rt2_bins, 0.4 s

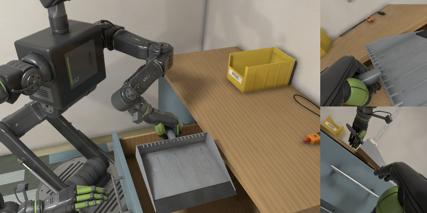R 383 -361 79, 53 52 -67, 47 47 74, 96, tips 15 -12 123, 21 106 124, 4 106 125, -13 107 122, -28 104 102. L 512 -88 159, 26 -1 -97, -74 -64 -19, 0, tips 13 -51 119, 21 -48 123, 3 -52 124, -12 -56 120, -26 -66 109. Camera 824 -786 814, -38 74 -55, 89 45 0

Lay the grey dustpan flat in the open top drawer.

0 128 128 128 128 128 128 0 128 128 128 128 128 128 128 128 128 128 128 128 128 128 128 128 129 100 129 127 128 254 128 128 128 128 128 128 128 128 128 128 128 128 128 128 128
